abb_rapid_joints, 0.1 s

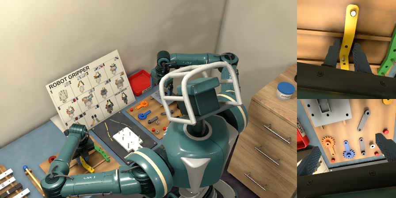R joints 93 54 -92 102 -88 90 -43, 465 -259 136, 0 0 -100, -100 -1 0, 110. L joints 77 54 -92 105 -101 80 -135, 440 249 28, 0 0 -100, -13 -99 0, 28. Torso joints 380. Base. Camera -429 694 1386, 51 -49 -71, -67 -74 3
T_ROB_R: MoveAbsJ [92.7,53.9,-92.0,101.6,-88.3,89.7,-43.0], vmax, fine, tool0;
T_ROB_R: g_MoveTo 110.0;
T_ROB_L: MoveAbsJ [77.3,54.2,-92.0,105.1,-100.5,80.1,-135.3], vmax, fine, tool0;
T_ROB_L: g_MoveTo 27.6;
Set_torso [380.2];
Set_base [0.0,0.0,0.0];

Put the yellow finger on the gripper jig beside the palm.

T_ROB_L: g_MoveTo 9.0;
Set_base [0.0,0.2,0.0];
